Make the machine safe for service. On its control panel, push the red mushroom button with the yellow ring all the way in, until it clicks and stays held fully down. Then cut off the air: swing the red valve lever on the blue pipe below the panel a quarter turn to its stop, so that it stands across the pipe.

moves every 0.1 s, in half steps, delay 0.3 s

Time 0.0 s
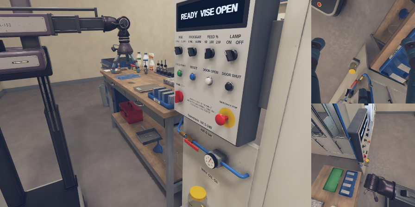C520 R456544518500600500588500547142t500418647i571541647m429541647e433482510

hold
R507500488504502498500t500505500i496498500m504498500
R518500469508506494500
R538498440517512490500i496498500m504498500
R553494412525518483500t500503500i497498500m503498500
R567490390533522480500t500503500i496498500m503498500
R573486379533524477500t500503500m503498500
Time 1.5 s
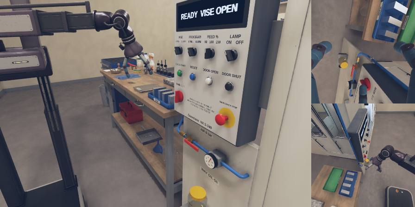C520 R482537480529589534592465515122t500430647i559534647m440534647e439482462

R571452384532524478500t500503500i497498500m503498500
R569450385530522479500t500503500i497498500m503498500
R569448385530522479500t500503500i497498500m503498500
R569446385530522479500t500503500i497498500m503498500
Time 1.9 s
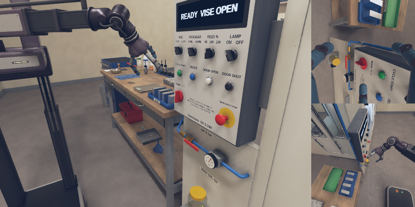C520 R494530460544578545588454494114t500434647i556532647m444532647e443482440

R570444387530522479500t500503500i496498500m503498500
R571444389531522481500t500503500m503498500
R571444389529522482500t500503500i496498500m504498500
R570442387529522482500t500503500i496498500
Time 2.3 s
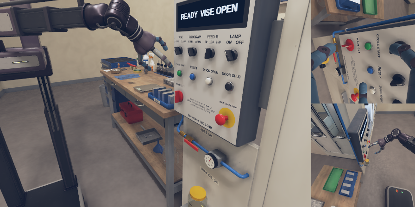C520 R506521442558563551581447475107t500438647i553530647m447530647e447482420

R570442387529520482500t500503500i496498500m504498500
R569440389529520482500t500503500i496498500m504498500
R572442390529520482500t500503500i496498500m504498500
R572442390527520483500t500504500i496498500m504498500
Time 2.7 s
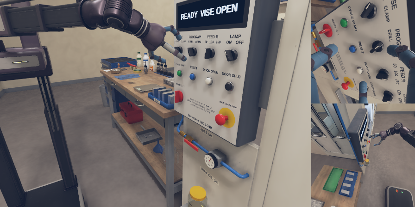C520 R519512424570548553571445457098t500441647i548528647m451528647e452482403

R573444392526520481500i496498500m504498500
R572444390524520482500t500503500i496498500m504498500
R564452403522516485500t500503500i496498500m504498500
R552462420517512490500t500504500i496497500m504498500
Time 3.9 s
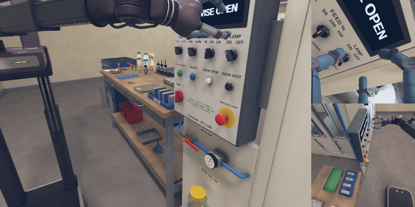C520 R543493388587518546549451428068t500455647i535520647m464520647e468482372

R500504500t500506500i495497500m505497500
R499514498t500506500i495497500m505497500e500514500
R499524498t500506500i495497500m505497500e500524500
R499536498t500506500i495497500m505497500e500536500
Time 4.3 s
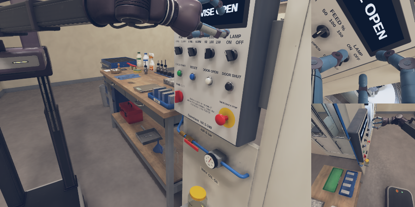C520 R543493388587518546549451428056t500461647i529517647m470517647e468482372

R500544500t500506500i495497500m505497500e500544500
R500556500t500506500i495497500m505497500e500552500
R500564500t500506500i495497500m505497500e503556501
R500574500t500506500i495497500m505497500e503558501
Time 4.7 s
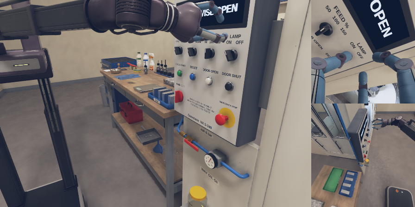C520 R543497388587518546549451428042t500468647i524514647m475514647e468485372

R500572500t500506500i495497500m505497500e503560501
R500568500t500506500i495497500m505497500e500560500
R500566500t500506500i495497500m506497500e500560500
R500564500t500506500i495497500m506497500e500560500
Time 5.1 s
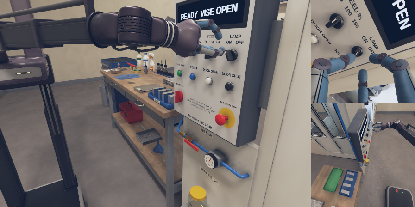C520 R543508388587520546549451428029t500476647i518510647m481511647e468494372

R500564500t500506499i495497499m506497499e500560500
R500566500t500506499i494497499m506497499e500560500
R500566500t500505500i495497500m505497500e500560500
R500566500t500504500i496497500m504497500e500560500
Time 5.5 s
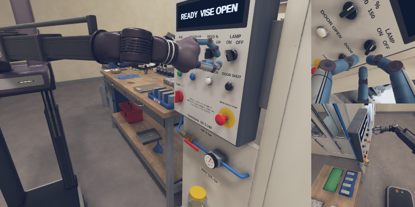C520 R543518388586520546550451428015t500483647i512507647m487507647e468504372

R500562500t500504500i496497500m504497500e500560500
R500562500t500505500i496498499m504497499e500560500
R500564500e500560500
R499564498t500505500i497499499e500560500
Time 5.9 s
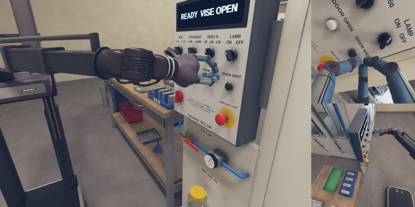C520 R543528388586520546550451429003t500489646i507504647m492504647e468514372

R499568498t500504498i493496497m507497497e500560500
R500566500t500511493i484491490m516491490e500560500
R500564500t500519488i475485481m526485481e500560500
R500564500t500525483i468482472m532482472e500560500
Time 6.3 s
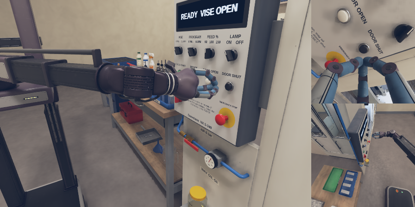C520 R543538388587520546549451428000t500492648i507504648m493504648e468524372

R500564500i468482472m532482472e500560500
R500564500i468482472e500560500
R500564500e500560500
R500566500e500560500
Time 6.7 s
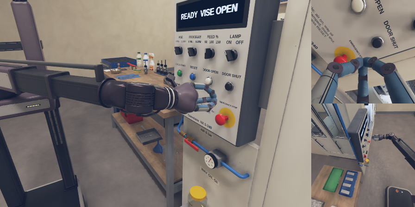C520 R543548388586520546549451428000t500494646i505502647m495502647e468534372

R500564500e500560500
R500562500i469482471e500560500
R500556500e498560501
R500548500e497554499
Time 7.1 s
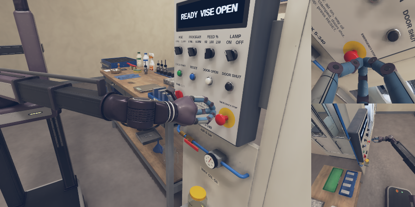C520 R543558388586520546549451428000t500494646i505502647m495502647e468544372

R499536498e497542499
R499524498e497526499
hold
hold
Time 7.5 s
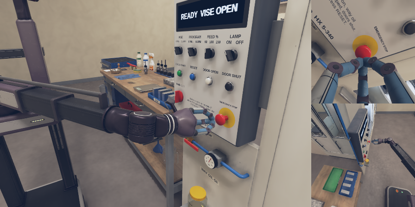C520 R543567388587519546549450428000t500493646i505502647m495502647e468554372

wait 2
R510498506
R519498511
R527496516501500497500
R532496516
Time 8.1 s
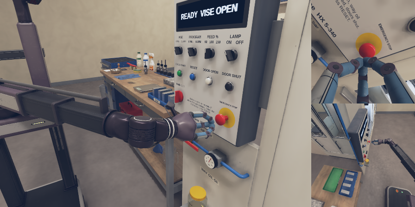C520 R543569388587518546549451428000t500493646i505502647m495502647e468557372

R532496516
R532498516
R530500517
R535500519i469483472m532483472
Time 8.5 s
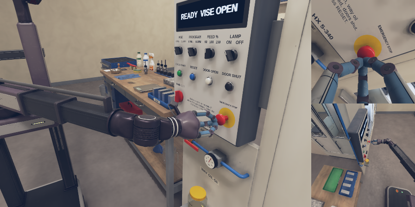C520 R546568390587517546548450428000t500493646i505502647m495502647e471557373

hold
R519500513
R503502510t500525483
R482502509
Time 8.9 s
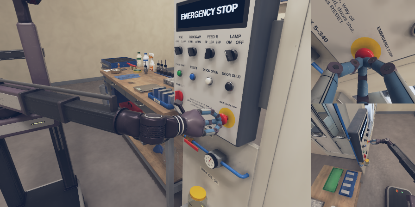C520 R550568392587517546548450428000t500493646i505501646m495502647e475557375

R449500524500496500500
R419500543500492500500
R406498563500486500500
R411500583500478500500
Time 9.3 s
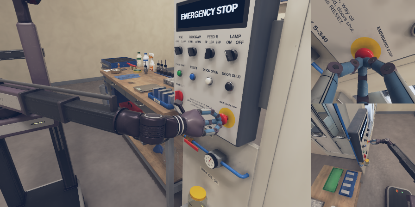C520 R550568392587517546548450428000t500493646i505502647m495502647e474557375

R426500600500474500500
R435500611500470500500
R444500615500472500500
R452500614500476500500
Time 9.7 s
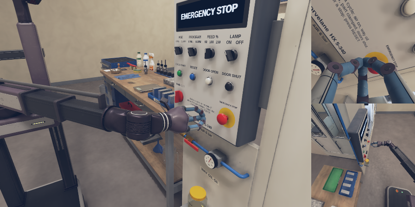C520 R537568402584517552553450431000t500493646i505502647m495502647e463557381

R462500596501484502500
R472500576500490500500
R484500545
hold
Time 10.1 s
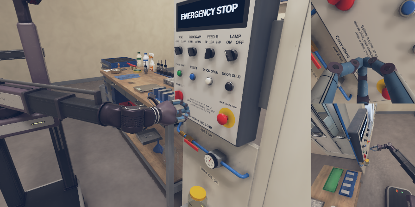C520 R526568420575517564562450440000t500493646i505502647m495502647e458557391

hold
hold
hold
R500502500
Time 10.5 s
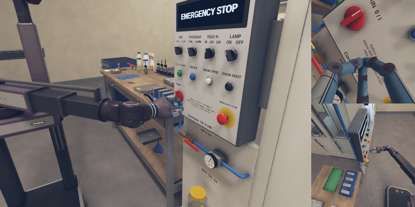C520 R523568430572517567565450443000t500493646i505502647m495502647e456557398

R500510500e500510500
R500522500e500524500
R500538500e500540500
R500552500e500550500
R500564500e500556500
R500572500e500560500
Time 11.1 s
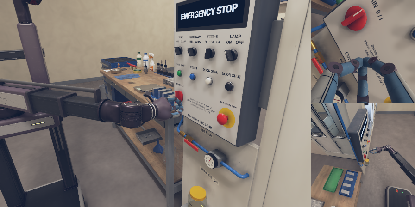C520 R523569430572517567565450443000t500493646i505502647m495502647e456559398

R500572500e502560499
R498568501502500499500e500560500
R498566501e500560500
R500564500e500560500
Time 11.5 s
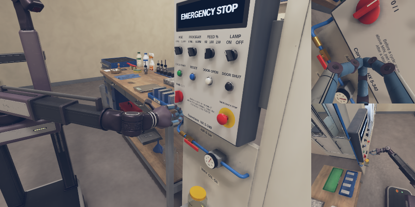C520 R523578430572518567565450443000t500493646i505502647m495502647e456567399

R500564500e502560499
R500566500e502560499
R500564500e500560500
R500564500e502560499
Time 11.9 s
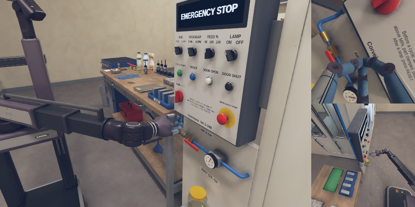C520 R523589430572519567566451443000t500493646i505502647m495502647e456577399

R500564500e502560499
R499564498e502560499
R499564498e502560499
R499564498e502560499
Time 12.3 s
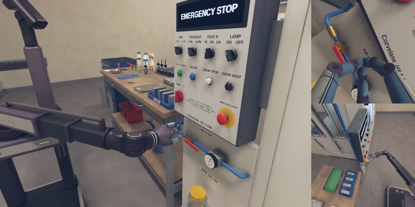C520 R523599430572519567566451443000t500493646i505502647m495502647e456587399

R500558500e500560500
R500548500e499556498
R500534500e500540500
hold
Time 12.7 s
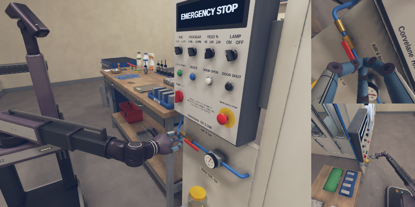C520 R523609430572519567566451443000t500493646i505502647m495502647e456597398

hold
hold
R503500501
R520500506
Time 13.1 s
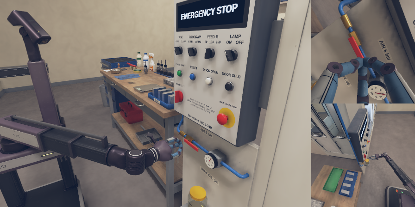C520 R523616430572517567565450443000t500493646i505502647m495502647e456605398

R542500513
R568500521
R582502527
R580504528498500501500
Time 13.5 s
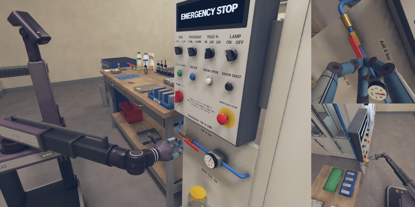C520 R524616430572517567565450443000t500493646i505502647m495502647e456605399

R570508526497500504500
R549518514495500507500
R533528504492500511500
R517538499486498513500
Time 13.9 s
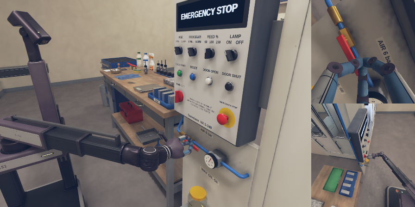C520 R536616435572518567566450443000t500493646i505502647m495502647e468605402

R510544497484496517500
R506552499482496518500
R503556501481496520500
R497558508479496521500
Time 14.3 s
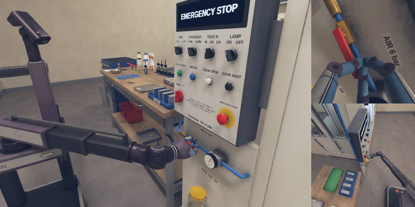C520 R541620436570525566569451446000t500493646i505502647m495502647e475605403

R492558515479494521500
R488556526479494521500
R482554533479494521500
R478550542480494518500
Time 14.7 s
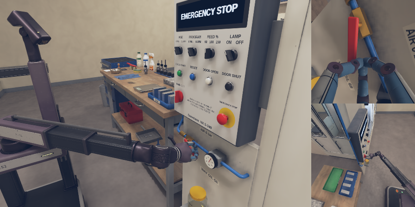C520 R542629436565539565575454452000t500494646i505503647m495502647e478605404

R476542547482494518500
R475532545486494513500
R479524543491494509500
R479516539494496505500
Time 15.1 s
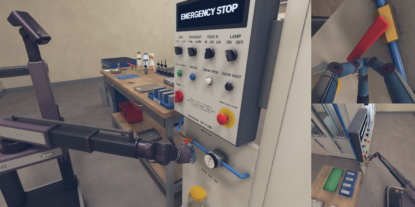C520 R539638441558553561581457460000t500494646i505503647m495503647e480605409

R481510535495498504500
R486506527
R487502519t500521485
R487500506t500520486m531480471
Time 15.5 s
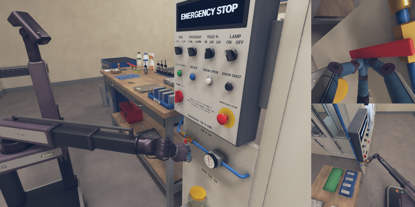C520 R536642447555559559584459464000t500495645i505503647m495503647e479605416

R482500486t500519487i469480472m531480472
R460500464t500498501i487490491m513490491
R437500443t500458510i530515507m470516507
R416500427t500429503i556532503m444532503
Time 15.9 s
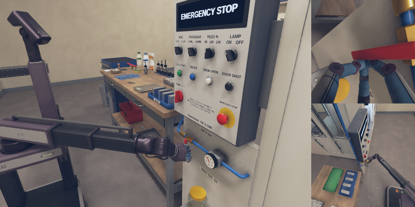C520 R536642447554560558584459464000t500497644i505505647m495505648e478605417

R405500426500500500500t500432498i563537499m437537499
R398500431t500458493i546527493m454526493
R403500440t500483495
R419500450t500494498m491505496
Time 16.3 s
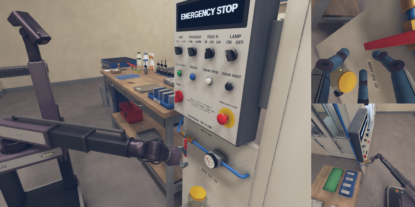C520 R526642439553560559585460465078t500446654i537522655m462522655e471605411

R439500465
R465500481
hold
hold
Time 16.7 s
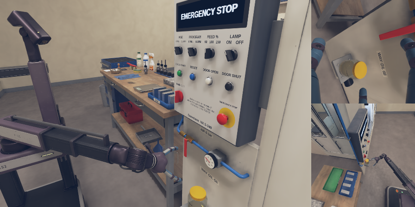C520 R511642429554560559584460465142t500418647i570541647m430540647e456605402

hold
hold
hold
hold
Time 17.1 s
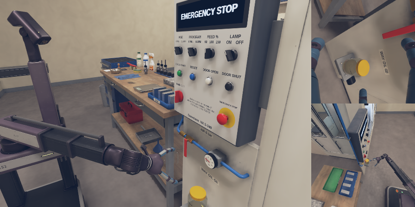C520 R507642427553560559585460465142t500418646i571541647m429541646e452605400

hold
hold
hold
hold
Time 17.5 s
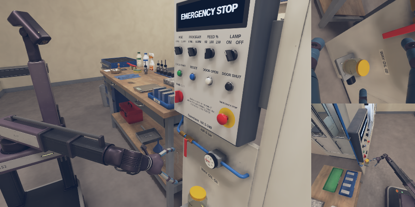C520 R507642427553560559585460465142t500418646i571541647m429541646e452605400

hold
hold
hold
hold
